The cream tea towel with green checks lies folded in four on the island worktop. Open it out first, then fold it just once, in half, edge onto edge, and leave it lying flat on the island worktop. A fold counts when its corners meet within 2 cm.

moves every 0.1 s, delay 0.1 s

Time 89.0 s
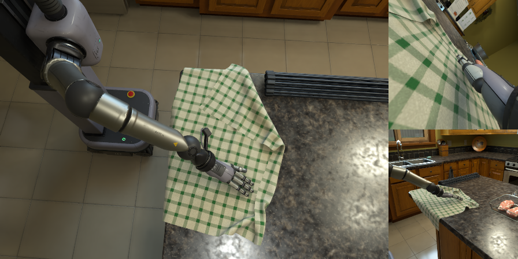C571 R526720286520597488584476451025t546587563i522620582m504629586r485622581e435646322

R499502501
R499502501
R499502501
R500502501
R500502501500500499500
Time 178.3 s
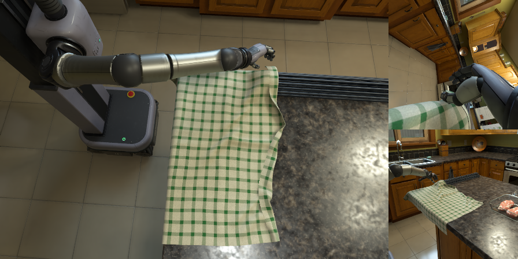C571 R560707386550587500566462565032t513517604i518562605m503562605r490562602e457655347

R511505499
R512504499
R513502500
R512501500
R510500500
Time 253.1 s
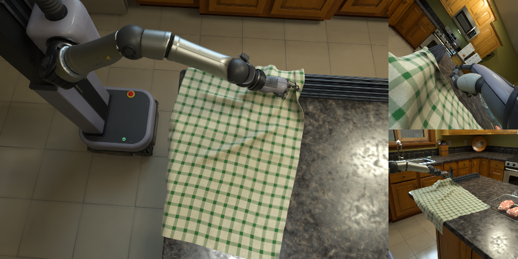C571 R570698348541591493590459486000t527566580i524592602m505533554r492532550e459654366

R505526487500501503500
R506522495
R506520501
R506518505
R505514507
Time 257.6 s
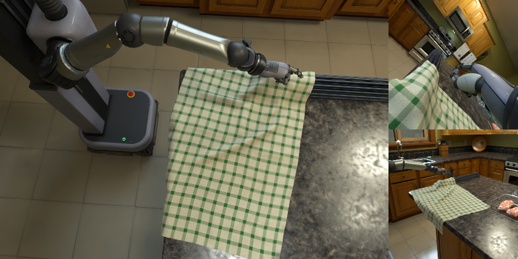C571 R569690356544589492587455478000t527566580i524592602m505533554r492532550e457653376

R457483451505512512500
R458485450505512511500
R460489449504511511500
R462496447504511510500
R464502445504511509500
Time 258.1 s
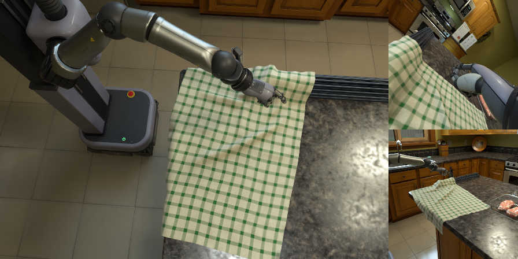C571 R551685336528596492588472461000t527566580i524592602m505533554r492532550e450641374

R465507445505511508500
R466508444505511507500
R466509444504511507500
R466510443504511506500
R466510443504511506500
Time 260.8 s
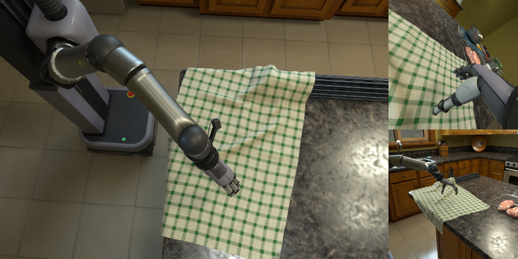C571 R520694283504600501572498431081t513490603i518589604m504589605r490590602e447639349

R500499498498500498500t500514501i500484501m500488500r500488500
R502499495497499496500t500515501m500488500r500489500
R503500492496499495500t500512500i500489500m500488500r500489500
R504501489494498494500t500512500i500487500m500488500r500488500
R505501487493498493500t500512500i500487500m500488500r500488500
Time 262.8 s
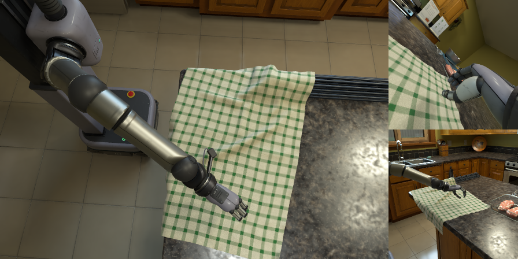C571 R530697261542586471568449447020t513523605i518555605m504556605r490556602e437645325

R500499498
hold
R500499501500500499500
hold
hold
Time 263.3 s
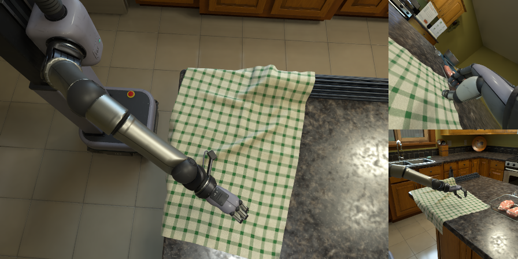C571 R530697260544585470567447448020t513523605i518555605m504556605r490556602e436646322

hold
R500503499
R501508497
R502515495
R502519495
R502520497
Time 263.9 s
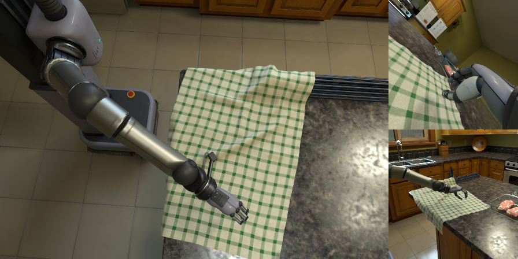C571 R531699259544584470566447448020t513523605i518555605m504556605r490556602e436648321

R501518499
R500513500
R499509501
hold
hold
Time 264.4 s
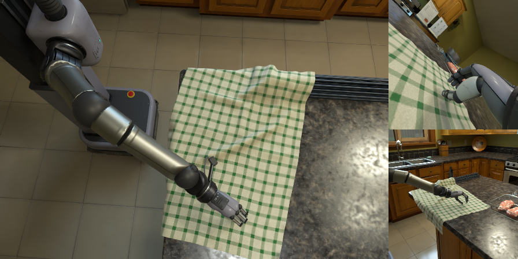C571 R531706258544584470566447448020t513523605i518555605m504556605r490556602e437653318

R500500501
hold
hold
hold
R499500501
R499501501
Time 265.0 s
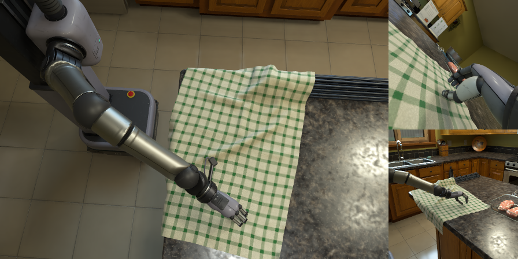C571 R531707258544584470566447448020t513523605i518555605m504556605r490556602e437654317

R499503501
R499504501
R499505501
R499505502
R499504502
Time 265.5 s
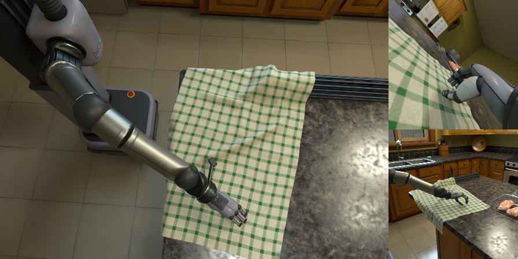C571 R531709258544584470566446448019t513524605i518555605m504556605r490556602e437654317

R500499501
hold
Rt500497500
Rt500497500
Rt500497500
hold
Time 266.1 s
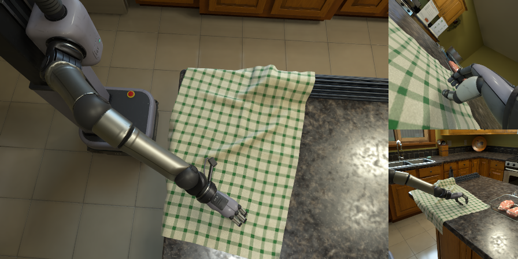C571 R531709258544584470566447448020t513523604i518555605m504556605r490556602e437655317

Rt500497501
R503499502
R507500503
R514500504
R522501504
R527501505
R530501505
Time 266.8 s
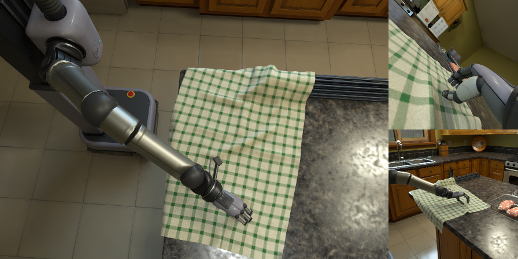C571 R536709259544585470566447448020t512523605i518555605m504556605r490556602e441657319

R530501506
R530501506
R527500507
R523500507500499500500
R516501506
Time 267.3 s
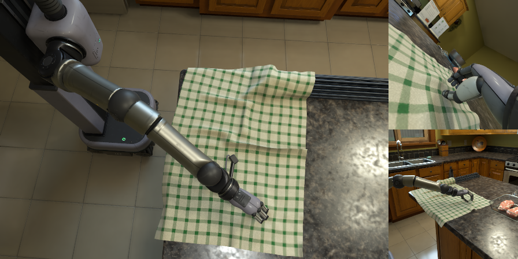C571 R548709260544585470566447447020t512523604i518555605m504556605r490556602e452669327

R509501505
hold
R501500502
hold
Rt501497501
hold
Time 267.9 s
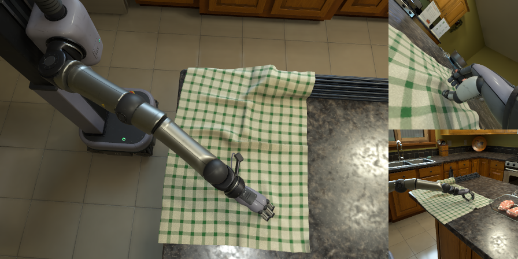C571 R551709261544585470567447448020t512523605i518555605m504556605r490556602e455677329

hold
Rt502497500
R500499501
R499496501
R497491502t501495500i500502500m500502500r500502500
R493484506501502501500t501488500i500508500m500508500r500508500
R488476513502503502500t499492500
R481472521504506505500t499496500
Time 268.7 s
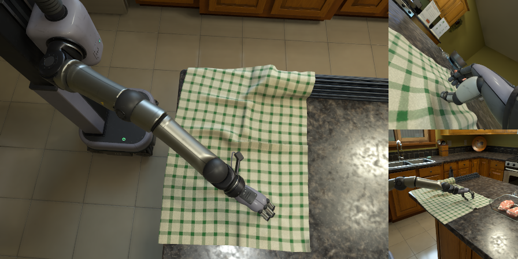C571 R550706262543585471567448447031t514516605i518560605m504560605r490560602e455673330

R474470528507509508500
R470471530508512509500
R469473529508513509500t500501500
R473478524507511507500
R480483519505508506500
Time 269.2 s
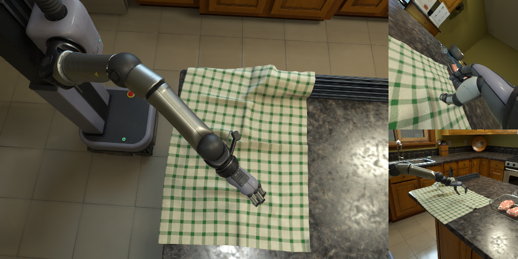C571 R540696273530592474564460434036t513514605i518563605m504564605r490564602e455653345

R487490512503505504500
hold
R497497503501501501500
hold
hold
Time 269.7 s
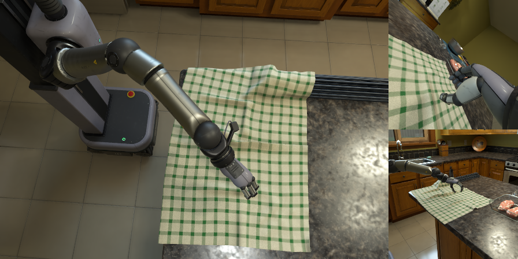C571 R535693277525594476561466429036t513515605i518563605m504564605r490564602e455649353

hold
R499499501
Re497497495
Re494493491
Re491491488
Re491491487
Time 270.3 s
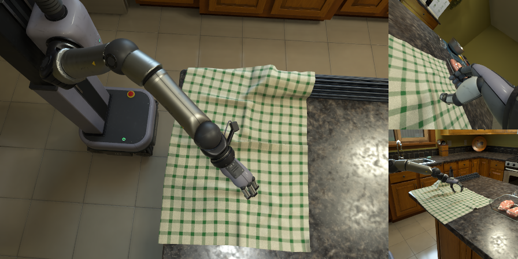C571 R535693277525594476561466429036t513515605i518563605m504564605r490564602e454648352

Re491492486
Re491493486
Re491494486
Re491494486
Re491495485
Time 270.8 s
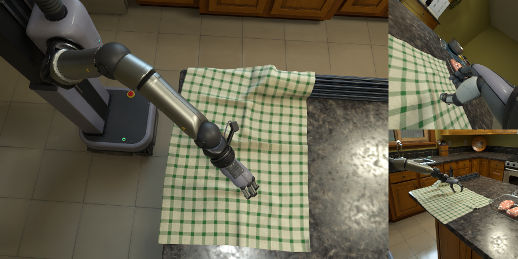C571 R535693277525594477561466429036t513515605i518563605m504564605r490564602e450644347

Re490496484
Re490497483
Re489498481
Re489498480
Re488500478
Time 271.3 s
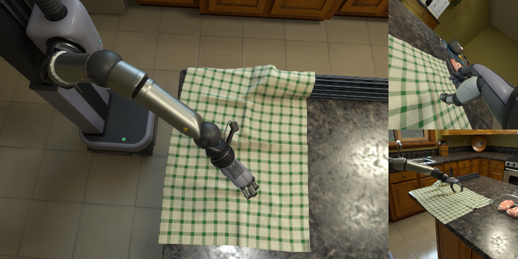C571 R535693277525594477561466429036t513515605i518563605m504564605r490564602e446643340

Re488502476
R499499501e487505474
R500498503t500496500i500504500m500504500r500504500e488505477
R500498510499501500500e492500489
R500498521499502499500
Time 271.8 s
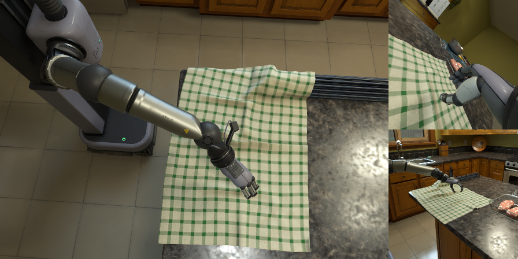C571 R535693277525594477561466429039t513513605i518565605m504565605r490566602e441644331

R501498537499503499500
R502498551499504499500
R502498561499505499500
R502499566498505499500
R502499568498505499500e506487546
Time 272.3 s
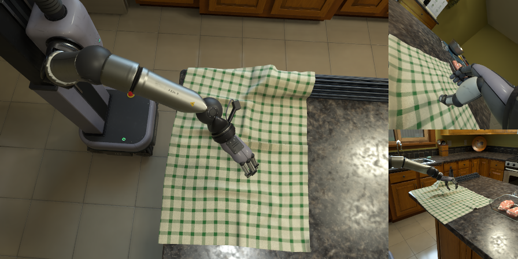C571 R537693295525593474557464426044t513511604i518567605m504568605r490568602e442638340

R502499569498506499500e505492543
R502499569499506499500
R503499570499506499500
R503501571499505500500
R503503571498505500500e507505538
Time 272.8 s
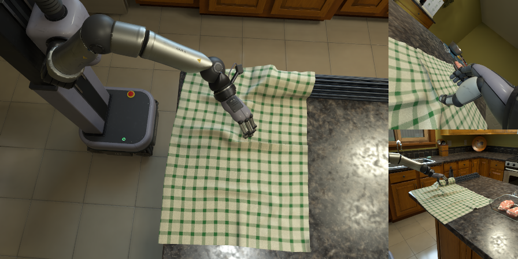C571 R538692323524592470550461423044t513511604i518567605m504568605r490568602e444634359

R503506570498505500500e509509534
R503508569499505500500e510513533
R504509569499505499500e511518534
R504510569499505499500e513522529
R504510570499505499500e516526522
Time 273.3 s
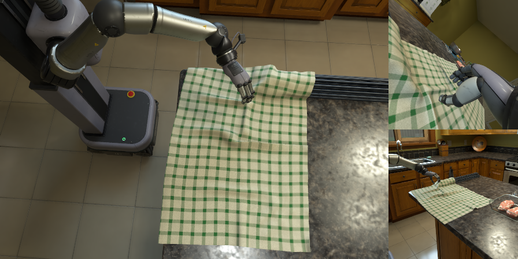C571 R540695352523591466544459420044t513511604i518567605m504568605r490568602e448638374

R504510569499505500500e519531517
R504510565499505500500e520537516
R503509559499505500500e519541516
R502507546500504499500e514536515
R501504531
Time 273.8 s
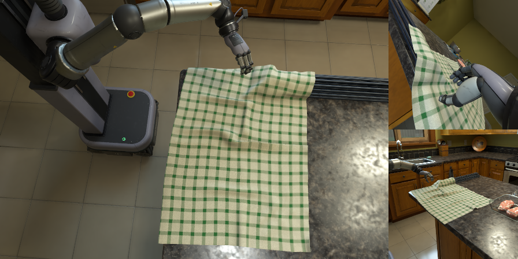C571 R542699379520591463538458418044t513511604i518567605m504568605r490568602e455651382

R500502517
hold
hold
hold
hold
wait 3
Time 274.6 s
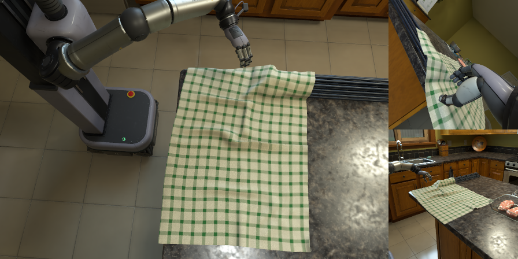C571 R542700385520591463537458417044t513511604i518567605m504568605r490568602e457658386

R499499499
hold
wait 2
R500500501498501497500t500499500i500501500m500501500r500501500
R501502502497501493500t500497500i500503500m500503500r500503500e501503501
R501504504496502488500
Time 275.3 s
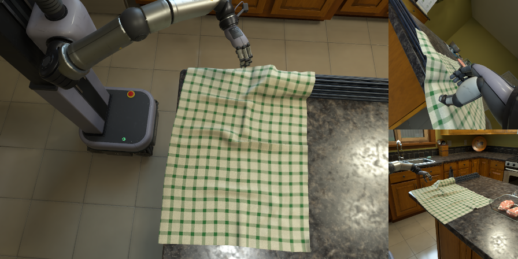C571 R542700384522590462536456417044t513511605i518568605m504568605r490568602e457658386

R502505505495503484500e503508502
R503505506494503481500e504512503
R503506506493503480500i500501500e505516504
R503507506493503479500e505519505
R503508505493504479500e506525506
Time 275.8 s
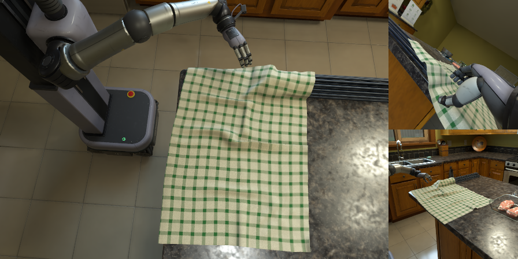C571 R544702386540579454520443420049t513508605i518570605m504570605r490571602e458662387

R504513504492504481500e505533508
R504518503492504483500e505540511
R504523501491504485500e503547512
R503525498491504488500e502552509
R501520493493503492500e502535500
